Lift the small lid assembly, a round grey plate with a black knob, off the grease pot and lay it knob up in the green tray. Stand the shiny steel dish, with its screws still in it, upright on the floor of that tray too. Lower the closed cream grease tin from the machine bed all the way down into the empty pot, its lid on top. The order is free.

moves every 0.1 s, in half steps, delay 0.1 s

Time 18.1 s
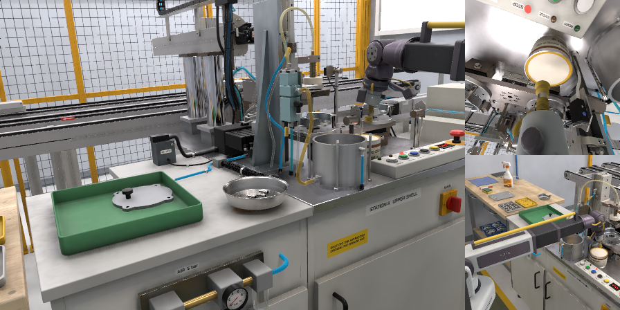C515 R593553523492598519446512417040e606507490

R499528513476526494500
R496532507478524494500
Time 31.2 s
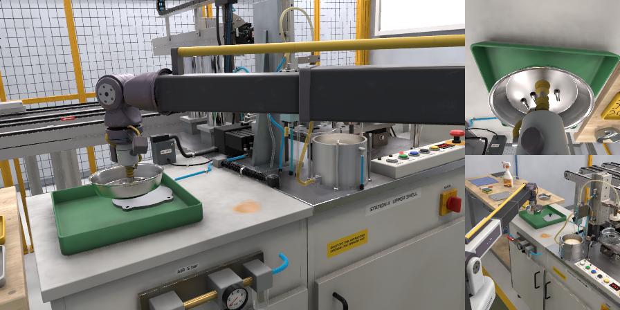C515 R443562433500600500429500430000e466515424

R451510486
R466510488
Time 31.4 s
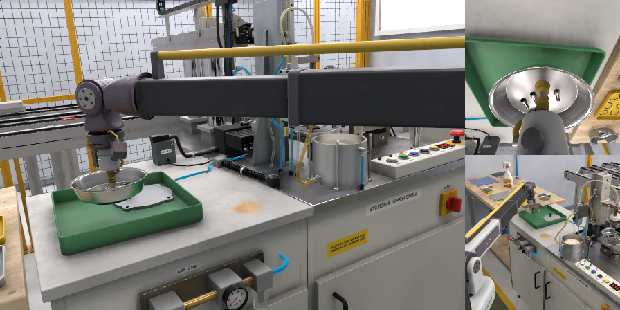C515 R434564431500600500429500430000e456516422

hold
R496500499
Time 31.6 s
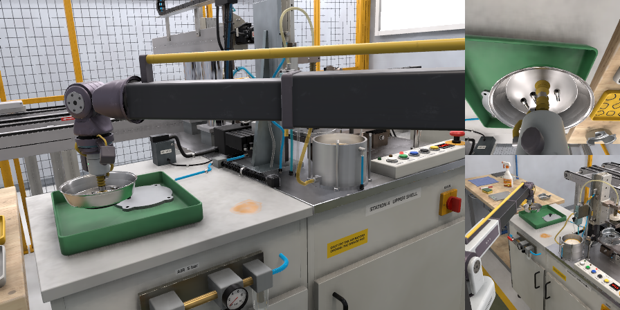C515 R431565429500600500429500430000e454517421

hold
hold
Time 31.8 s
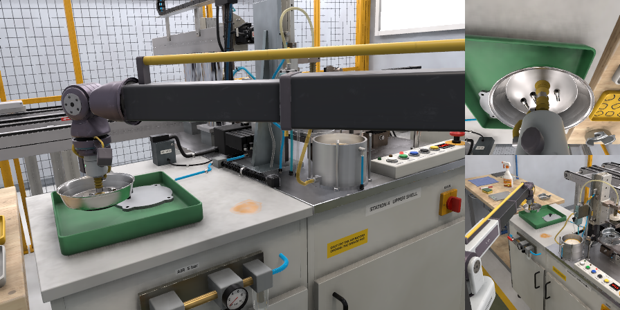C515 R431565429500600500429500430000e454517421

R500514500502500501500
R500530500
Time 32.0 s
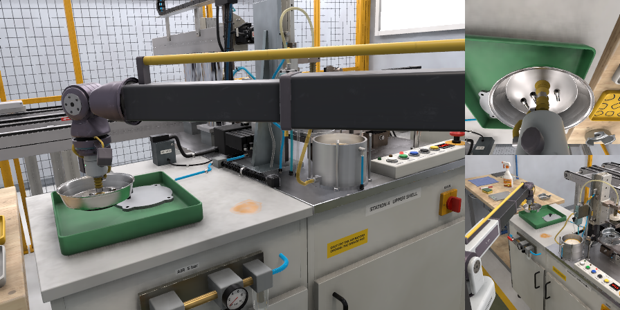C515 R431565429500600500429500430000e454517421

R500544500
R500546500
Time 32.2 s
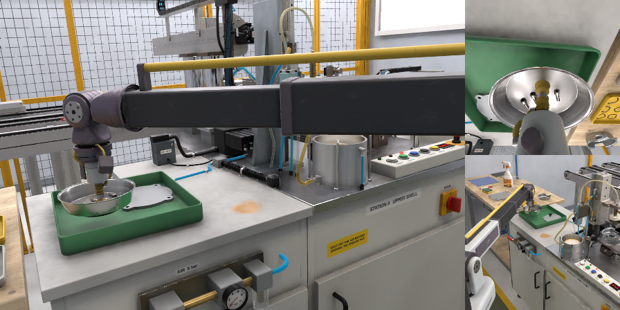C515 R431571429499600500429500430000e455523421

R500538500
R500528500
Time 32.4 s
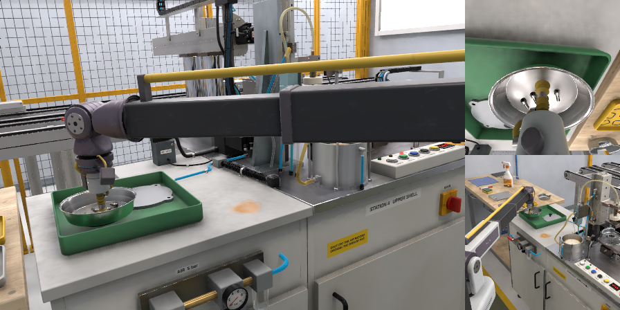C515 R431576429499600500429500430000e455527421

R502518499
R500512500
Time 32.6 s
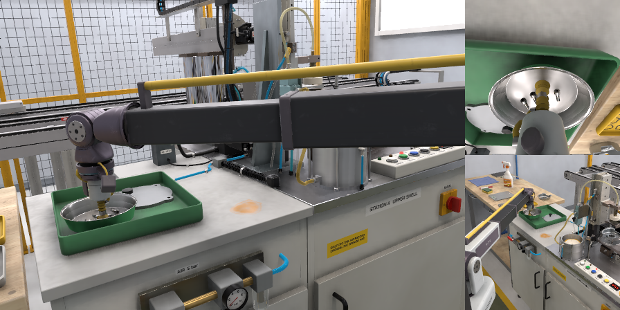C515 R431578429499600500429500430000e455529421

R500506500
hold
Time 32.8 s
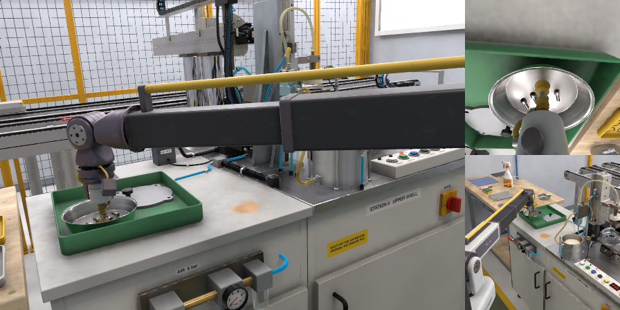C515 R431579429499600501429500430000e454530421

hold
R500502500500500500530
hold
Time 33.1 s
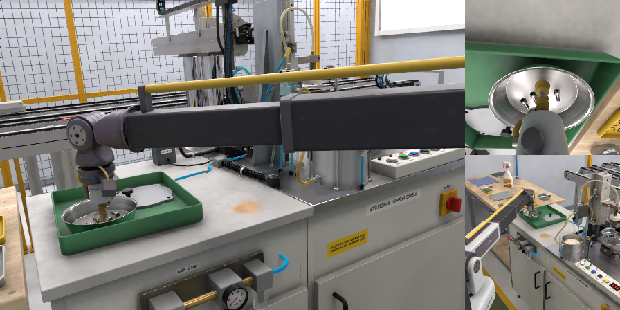C515 R431579429499600501429500430000e454530421

hold
hold
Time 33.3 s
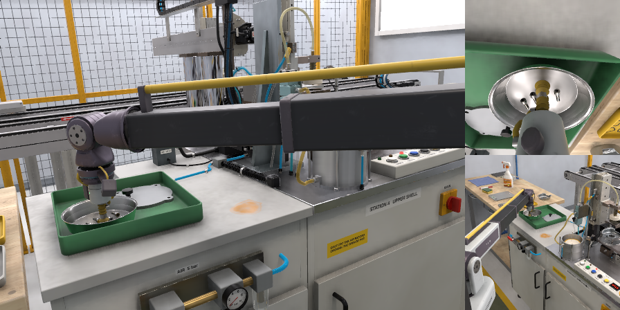C515 R431579429499600501429500430040e454530421

hold
hold
hold
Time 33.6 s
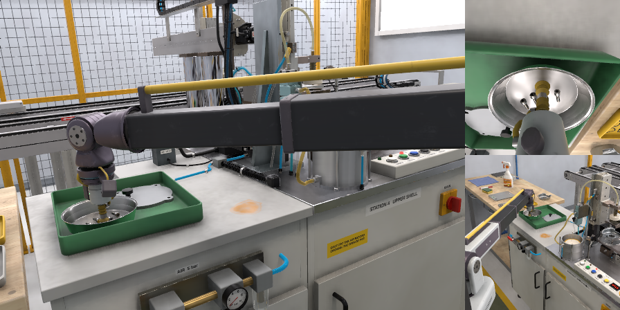C515 R431579429499600501429500430040e454530421

hold
R500480500
R502458499
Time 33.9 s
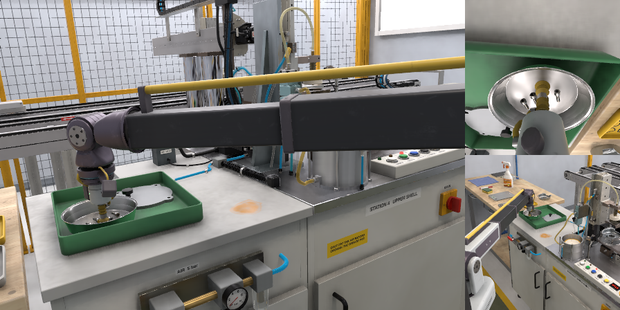C515 R431578429499600501429500430040e454529421

R510430497
R521416492501500502500
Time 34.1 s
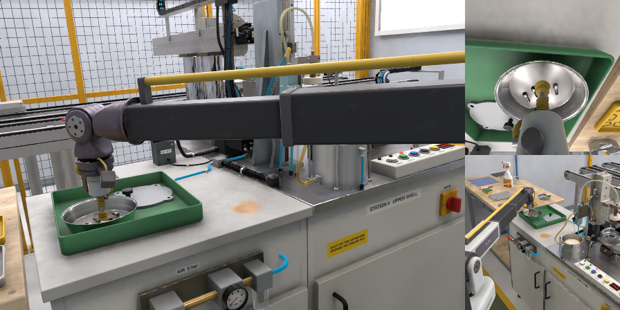C515 R431571429499600501429500430040e455523420

R538416486504500515500
R551428480510500528500
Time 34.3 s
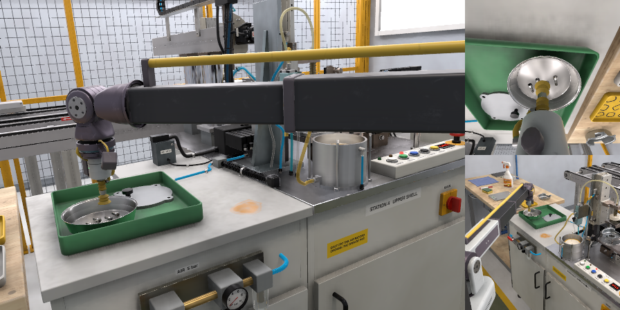C515 R435562428495600502429498430040e460515419

R556444479514500536500
R551456480514500536500
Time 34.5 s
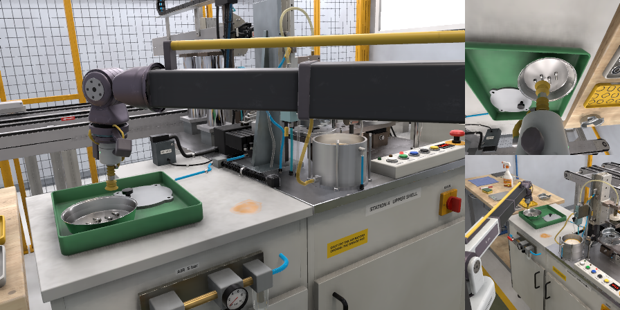C515 R439557426486599505429493429040e467512416

R545462484513500534500
R541464485513500534500
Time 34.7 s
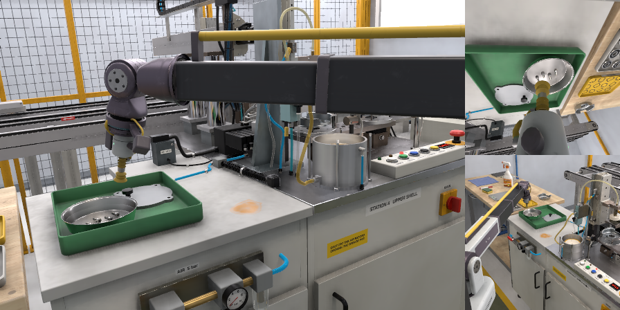C515 R446552424470595511431487429040e484508410

R532472489510500528500
R527480491508500523500
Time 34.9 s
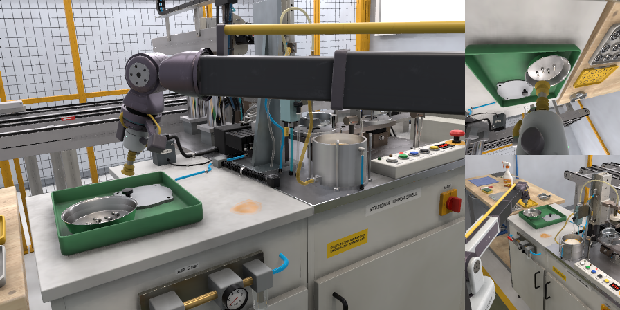C515 R449549423462591514432483428040e488507408

R517488493506500515500
R509494495505500509500
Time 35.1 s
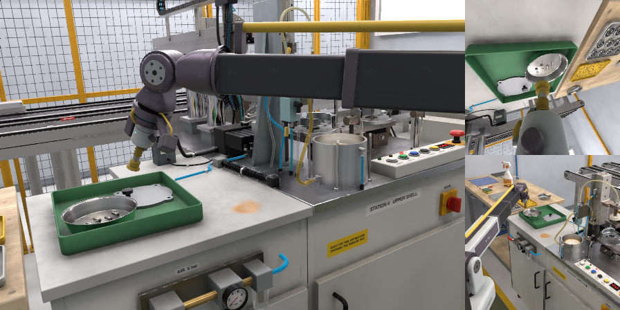C515 R452547422455588517434480428040e497507405

R502496499
hold
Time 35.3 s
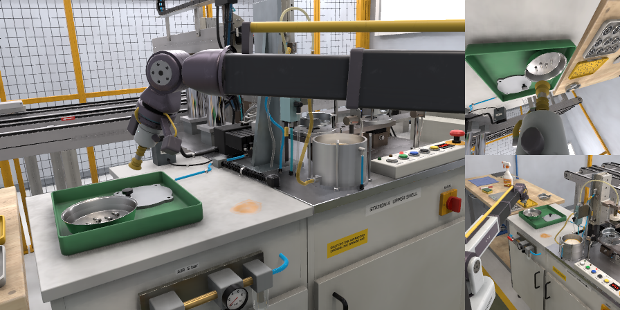C515 R452547422453587517434479428040e498507405

R500500500
hold
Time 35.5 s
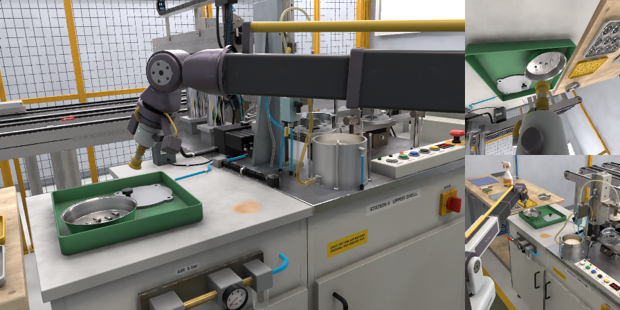C515 R452547422453587518434479428040e498507405

hold
hold
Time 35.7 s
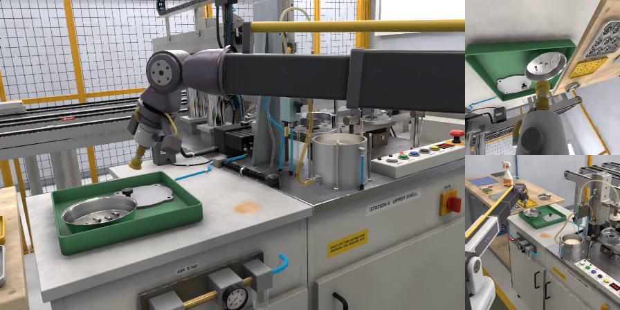C515 R452547422453587517434479428040e498507405

hold
hold
